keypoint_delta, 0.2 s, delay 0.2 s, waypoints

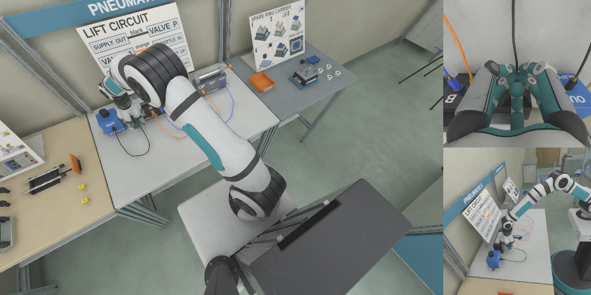R -419 716 542, -6 99 11, -92 -10 38, 15, tips 0 -19 147, 18 -6 147, 7 2 144, 12 -17 93, -4 -6 144. Base. Camera 772, 0 87 49, 100 0 0

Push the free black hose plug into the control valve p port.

R490496515502500500494498504t500500500i500500500m486494491r499501501l510512491 B500500500
